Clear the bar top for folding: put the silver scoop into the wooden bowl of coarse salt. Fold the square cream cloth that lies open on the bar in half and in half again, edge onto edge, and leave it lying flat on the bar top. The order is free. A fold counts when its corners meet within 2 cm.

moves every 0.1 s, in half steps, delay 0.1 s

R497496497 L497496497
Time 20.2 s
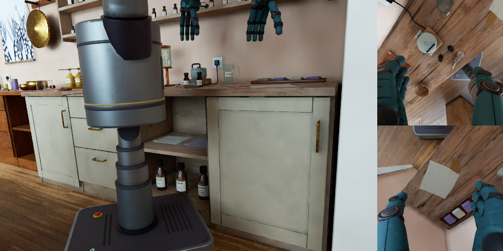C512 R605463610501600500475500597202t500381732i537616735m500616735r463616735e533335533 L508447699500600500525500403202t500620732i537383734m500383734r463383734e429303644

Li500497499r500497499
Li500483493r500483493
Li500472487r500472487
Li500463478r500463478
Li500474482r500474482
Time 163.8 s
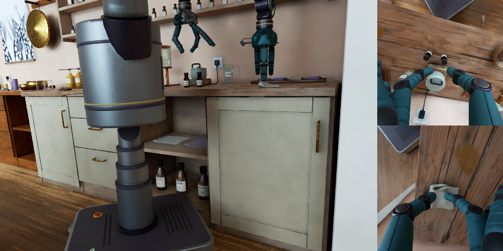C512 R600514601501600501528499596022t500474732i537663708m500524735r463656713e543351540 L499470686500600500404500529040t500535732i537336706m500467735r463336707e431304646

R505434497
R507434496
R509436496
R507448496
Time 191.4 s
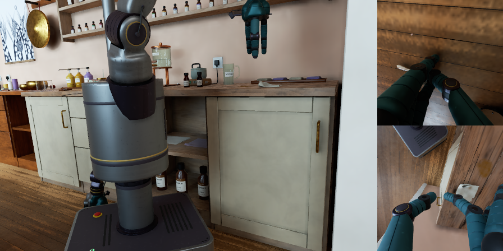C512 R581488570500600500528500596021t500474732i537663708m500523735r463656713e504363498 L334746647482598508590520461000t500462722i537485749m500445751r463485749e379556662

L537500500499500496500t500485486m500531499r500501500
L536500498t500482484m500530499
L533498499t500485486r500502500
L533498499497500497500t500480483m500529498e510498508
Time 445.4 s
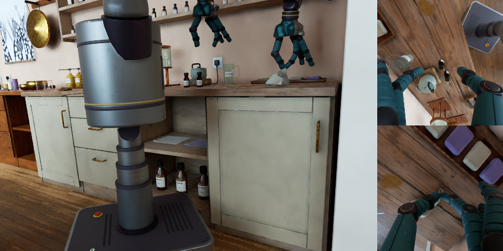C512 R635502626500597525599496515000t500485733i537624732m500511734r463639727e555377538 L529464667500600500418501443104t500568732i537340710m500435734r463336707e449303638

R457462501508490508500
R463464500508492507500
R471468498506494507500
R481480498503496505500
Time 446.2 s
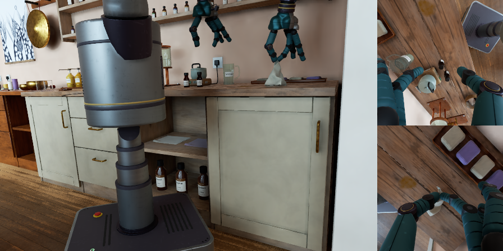C512 R626493627494595530598500522000t500485733i537624732m500511734r463639727e555368530 L529464667501600500418501443104t500568732i537340710m500435734r463336707e449303638

hold
hold
hold
hold
hold
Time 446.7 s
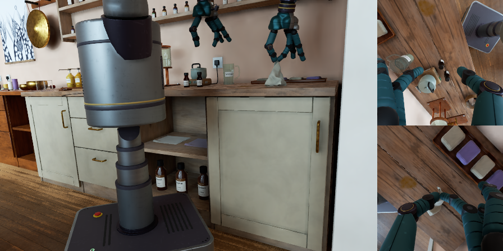C512 R626493627493595530598500522000t500485733i537624732m500511734r463639727e555368530 L529464667501600500418501443104t500568732i537340710m500435734r463336707e449303638

hold
hold
hold
hold
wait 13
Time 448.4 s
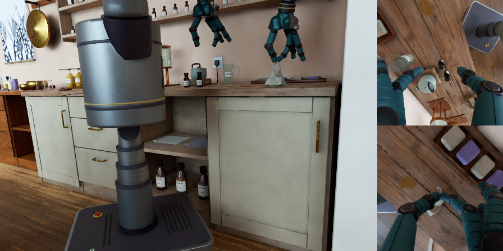C512 R626493627493595530598500522000t500485733i537624732m500511734r463639727e555368530 L529464667501600500418501443104t500568732i537340710m500435734r463336707e449303638

hold
hold
hold
hold
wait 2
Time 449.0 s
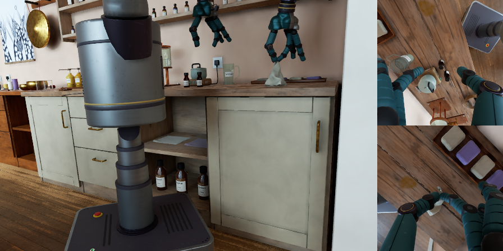C512 R626493627493595530598500522000t500485733i537624732m500511734r463639727e555368530 L529464667501600500418501443104t500568732i537340710m500435734r463336707e449303638

hold
hold
hold
hold
hold
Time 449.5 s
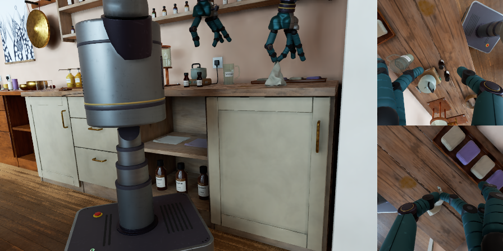C512 R626493627493595530598500522000t500485733i537624732m500511734r463639727e555368530 L529464667501600500418501443104t500568732i537340710m500435734r463336707e449303638

hold
hold
hold
hold
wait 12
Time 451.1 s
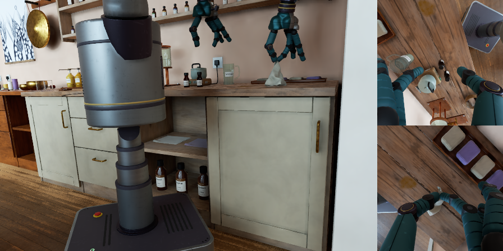C512 R626493627493595530598500522000t500485733i537624732m500511734r463639727e555368530 L529464667501600500418501443104t500568732i537340710m500435734r463336707e449303638

hold
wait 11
R513508493499500496500
R528518490497498495500
R536524488495498495500
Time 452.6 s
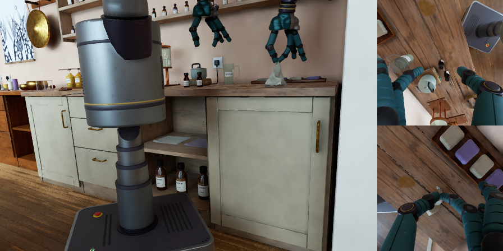C512 R628494627495595530598498522000t500485733i537624732m500511734r463639727e555369530 L529464667501600501418501443104t500568732i537340710m500435734r463336707e449303638

R540524487494500493500
R538524485496500491500
R534524486496498491500
R531524485496498491500
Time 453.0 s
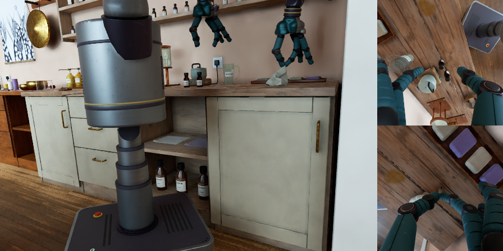C512 R638501624498597526597495524000t500485733i537624732m500511734r463639727e557379535 L529464667501600501418501443104t500568732i537340710m500435734r463336707e449303638

R530524485496500491500
R529524483496500491500
R525522482496500491500
R523522483496500491500
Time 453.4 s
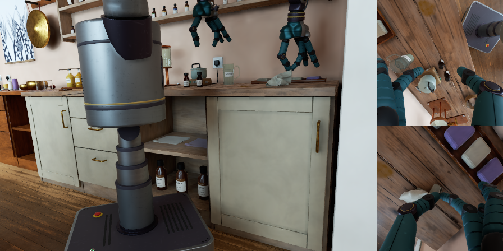C512 R645507621503597522596491525000t500485733i537624732m500511734r463639727e557384538 L529464667501600501418501443104t500568732i537340710m500435734r463336707e449303638

R523522483494500491500
R522524481494500493500
R524522480496498493500
R522522479496498493500
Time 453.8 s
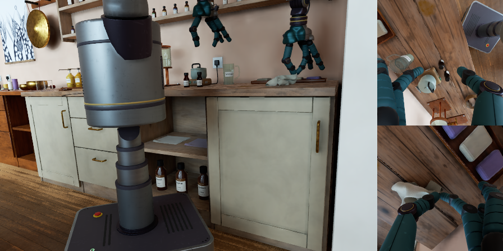C512 R650513617507598519596488526000t500485733i537624732m500511734r463639727e558390539 L529464667501600501418501443104t500568732i537340710m500435734r463336707e449303638

R518518482496500493500
R516514482496500493500
R516516482496500493500
R516514482497500495500
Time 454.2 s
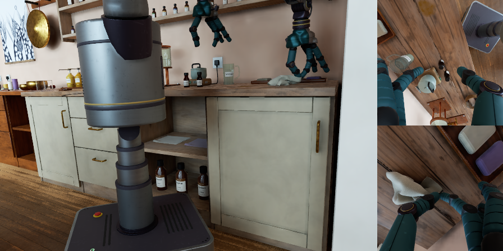C512 R654517614511598516595485527000t500485733i537624732m500511734r463639727e558392540 L529464667501600501418501443104t500568732i537340710m500435734r463336707e449303638

R515512484497500495500
R510504488
R501500494
hold
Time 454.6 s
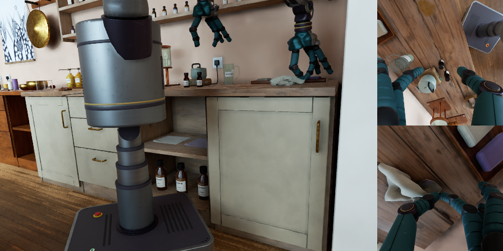C512 R658520612513598515595483527000t500485733i537624732m500511734r463639727e558395541 L529464667501600501418501443104t500568732i537340710m500435734r463336707e449303638

hold
hold
hold
hold
R485474497500492502500 L500496498500494500500
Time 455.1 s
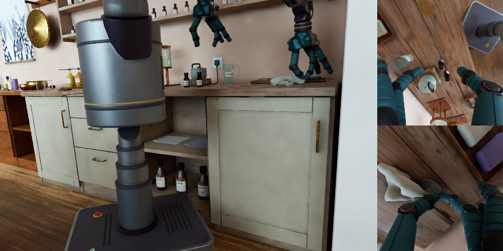C512 R658520612513598515595483527000t500485733i537624732m500511734r463639727e558395541 L529464667501600500418501443104t500568732i537340710m500435734r463336707e449303638

R473452498500484502500 L500496500500484500500
R467434499501480504500 L502496500500476500500
R463432500499478506500 L502498500500470498500
R463434498500478508500 L504500501500468498500
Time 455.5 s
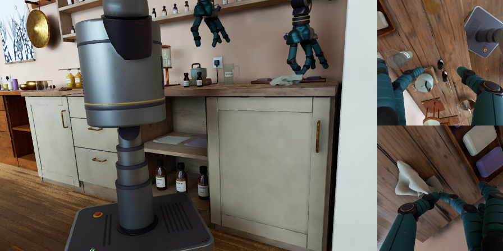C512 R651509612510598516590484540000t500485733i537624732m500511734r463639727e558383536 L530464668500600500429500429104t500568732i537340710m500435734r463336707e450303638

R463436498498476509500 L505500503500468500500
R463434498498472509500 L504498501500468500500
R463434498498470509500 L504498501500468500500
R462438496496468511500 L502498502502468498500
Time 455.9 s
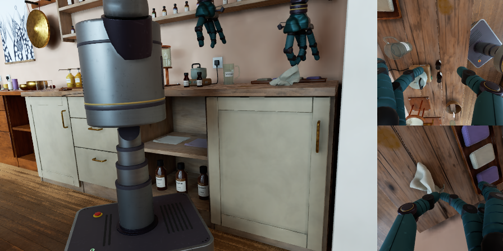C512 R643496612502599516581488558000t500485733i537624732m500511734r463639727e556375533 L531465669500600500449500414104t500568732i537340710m500435734r463336707e453304637

R466442495496466511500 L502498502502468498500
R466448495496466509500 L502498502500468500500
R470452496496466509500 L504498501500470500500
R470454496496466511500 L504498501500470498500
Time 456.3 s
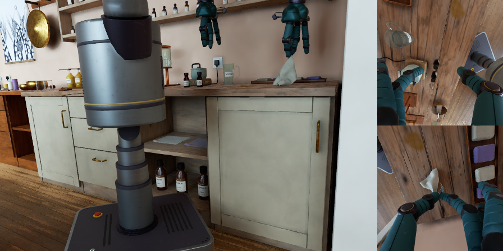C512 R636485612493599513564494577000t500485733i537624732m500511734r463639727e555373533 L532466670500600500473500404104t500568732i537340710m500435734r463336707e455304636

R470456496496466511500 L505498503500468498500
R472458494498468511500 L504498501500468500500
R472460494498468511500 L502498502502468500500
R472460492498466511500 L502498502502468500500
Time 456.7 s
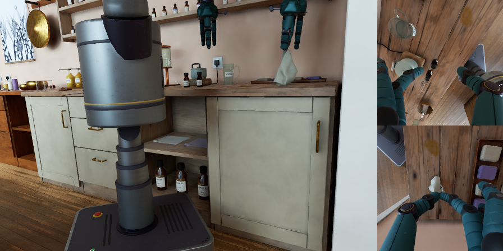C512 R631477611485598510546498589000t500485733i537624732m500510734r463639727e555374536 L533466671500600500495500400104t500568732i537340710m500435734r463336707e457304635

R470460494498466511500 L504498501500468498500
R470462496500466508500 L504498501500468498500
R470468494500466508500 L502498502500470500500
R472470494499466506500 L502498502500468500500
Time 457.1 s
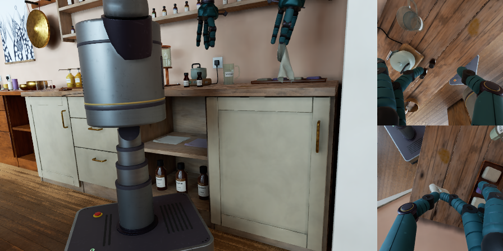C512 R626469611478597505521500598000t500484733i537624732m500510734r463639727e554377540 L534466672500600500520500402104t500568732i537340710m500435734r463336707e459304634

R474474493499466506500 L504498501500468500500
R474476495499466504500 L504498501502468500500
R474482495499466504500 L505498503502468500500
R472484496498466502500 L504498501500470500500
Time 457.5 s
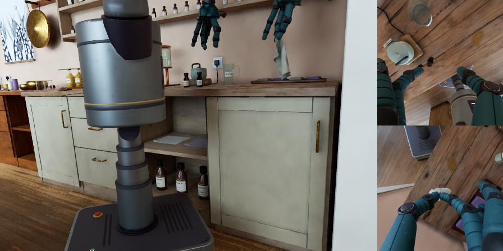C512 R621464610474597499495500600000t500484733i537624732m500510734r463639727e553378544 L536467673500600500545500410104t500568732i537340710m500435734r463336707e462305632

R474486495498468502500 L502498502500470500500
R474486495498468500500 L502500502502468498500
R474490495498466500500 L504498501502468498500
R476490495498466500500 L504498501500468500500
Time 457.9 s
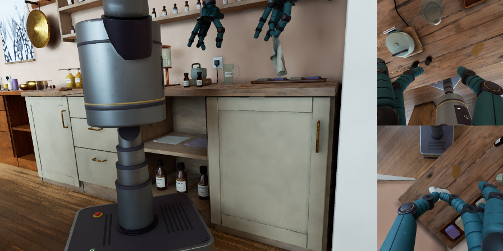C512 R616462610475596490466501594000t500484733i537624732m500510734r463639727e551374546 L537468674500600500568500426104t500568732i537340710m500435734r463336707e466305629

R479490497498466502500 L502498502500468500500
R479492497498466502500 L502498502502472500500
R477494497498468500500 L502498502502476500500
R478494495498468500500e496500509 L502496500500480500500
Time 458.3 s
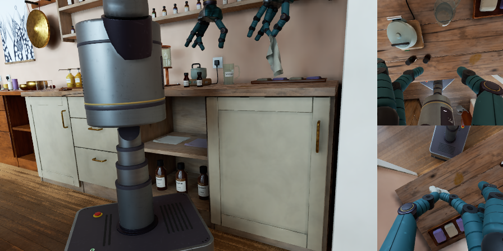C512 R612461609477596483443501582000t500484733i537624732m500510734r463639727e549371548 L538468675500600500583500444104t500568732i537340710m500435734r463336707e469306627

R479494497498466502500e496506511 L500496498500488500500
R481494496498466502500e497506515 L500498498502494500500
R479494497497468503500
R479494497497470505500m500458476 L497496497
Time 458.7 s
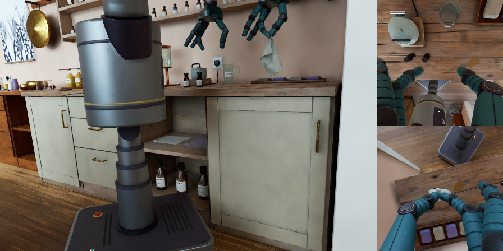C512 R609461609481595476426501567000t500484733i537624732m500510734r463639727e548369548 L538468675500600500586500450104t500568732i537340710m500435734r463336707e470306626

R481494498497474505500 L497494497500502498500
R487496497498480502500
R489496496498486502500
hold
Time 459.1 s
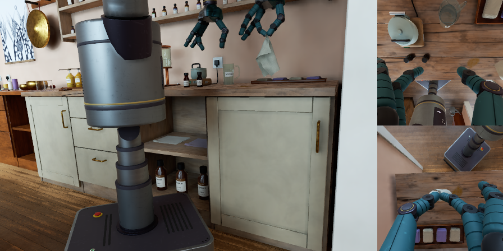C512 R605460609483594471414500551000t500484733i537624732m500510734r463639727e546367550 L538468675500600500586500449104t500568732i537340710m500435734r463336707e470306626

hold
hold
hold
hold
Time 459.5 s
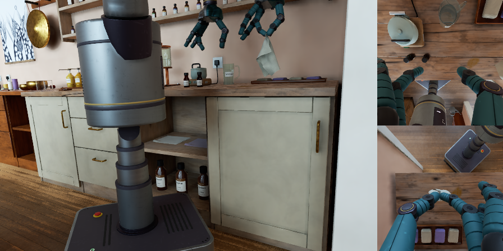C512 R605460609483594470414500551000t500484733i537624732m500510734r463639727e546368550 L538468675500600500586500449104t500568732i537340710m500435734r463336707e470306626

hold
hold
hold
hold
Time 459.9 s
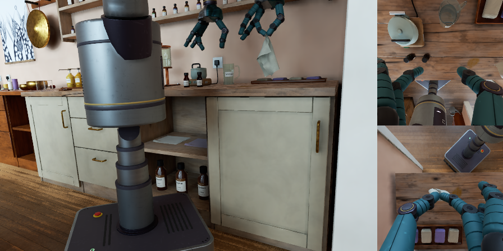C512 R605460609483594470414500551000t500484733i537624732m500510734r463639727e546368550 L538468675500600500586500449104t500568732i537340710m500435734r463336707e470306627

hold
hold
hold
hold
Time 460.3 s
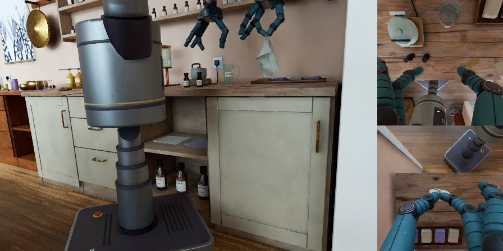C512 R605460609483594470414500551000t500484733i537624732m500510734r463639727e546368550 L538468675500600500586500449104t500568732i537340710m500435734r463336707e470306626

hold
hold
hold
hold
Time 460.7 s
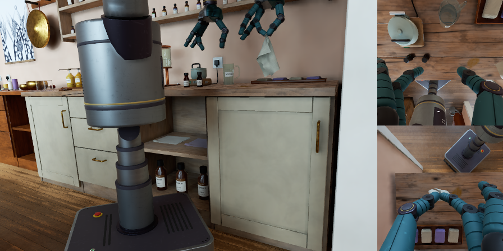C512 R605460609483594470414500551000t500484733i537624732m500510734r463639727e546368550 L538468675500600500586500449104t500568732i537340710m500435734r463336707e470306626

hold
hold
hold
hold
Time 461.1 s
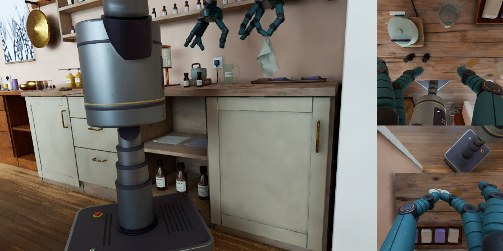C512 R605460609483594470414500551000t500484733i537624732m500510734r463639727e546368550 L538468675500600500586500449104t500568732i537340710m500435734r463336707e470306626

hold
hold
hold
hold
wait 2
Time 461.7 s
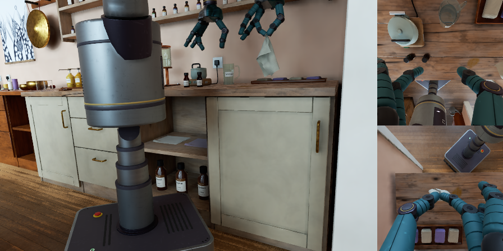C512 R605460609483594470414500551000t500484733i537624732m500510734r463639727e546368550 L538468675500600500586500449104t500568732i537340710m500435734r463336707e470306626

hold
hold
hold
hold
hold
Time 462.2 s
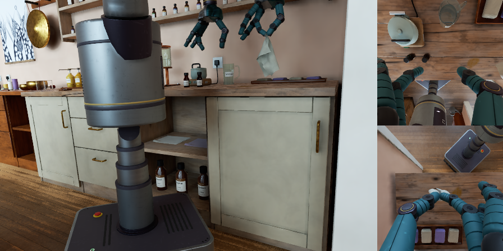C512 R605460609483594470414500551000t500484733i537624732m500510734r463639727e546368550 L538468675500600500586500449104t500568732i537340710m500435734r463336707e470306626

hold
hold
hold
hold
hold
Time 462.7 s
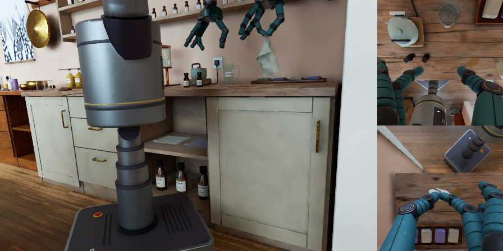C512 R605460609483594470414500551000t500484733i537624732m500510734r463639727e546368550 L538468675500600500586500449104t500568732i537340710m500435734r463336707e470306626

hold
hold
hold
hold
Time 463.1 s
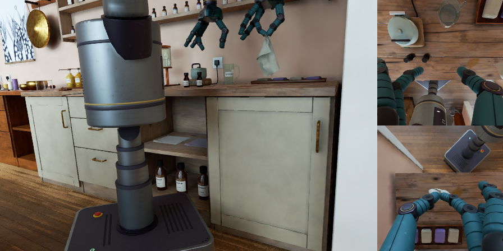C512 R605460609483594470414500551000t500484733i537624732m500510734r463639727e546368550 L538468675500600500586500449104t500568732i537340710m500435734r463336707e470306626

hold
hold
hold
hold
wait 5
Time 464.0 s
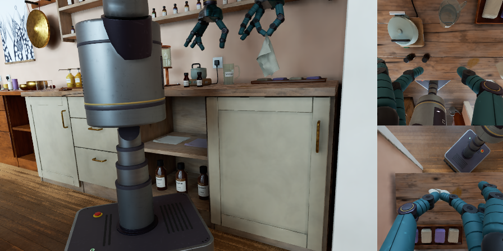C512 R605460609483594470414500551000t500484733i537624732m500510734r463639727e546368550 L538468675500600500586500449104t500568732i537340710m500435734r463336707e470306626

hold
hold
hold
hold
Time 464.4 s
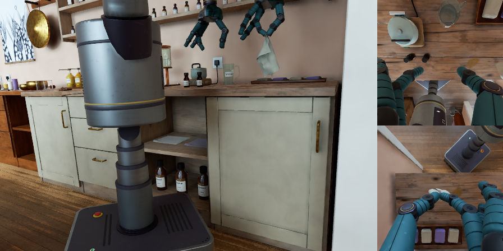C512 R605460609483594470414500551000t500484733i537624732m500510734r463639727e546368550 L538468675500600500586500449104t500568732i537340710m500435734r463336707e470306626

hold
hold
hold
hold
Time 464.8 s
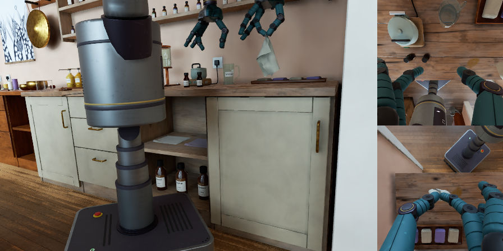C512 R605460609483594470414500551000t500484733i537624732m500510734r463639727e546368550 L538468675500600500586500449104t500568732i537340710m500435734r463336707e470306626

hold
hold
hold
hold
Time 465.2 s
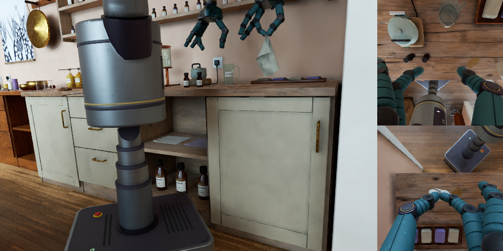C512 R605460609483594470414500551000t500484733i537624732m500510734r463639727e546368550 L538468675500600500586500449104t500568732i537340710m500435734r463336707e470306626

hold
hold
hold
hold
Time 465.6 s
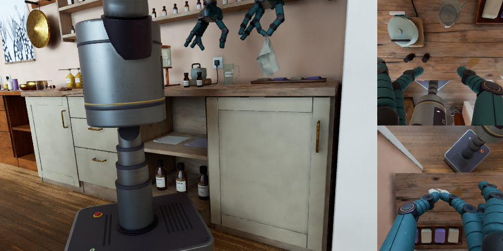C512 R605460609483594470414500551000t500484733i537624732m500510734r463639727e546368550 L538468675500600500586500449104t500568732i537340710m500435734r463336707e470306626

hold
hold
hold
hold
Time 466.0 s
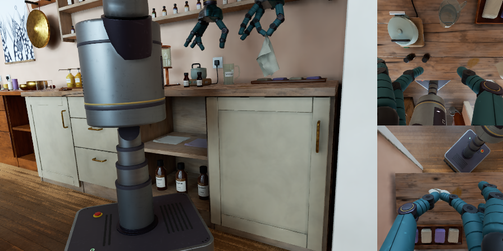C512 R605460609483594470414500551000t500484733i537624732m500510734r463639727e546368550 L538468675500600500586500449104t500568732i537340710m500435734r463336707e470306626

hold
hold
hold
hold
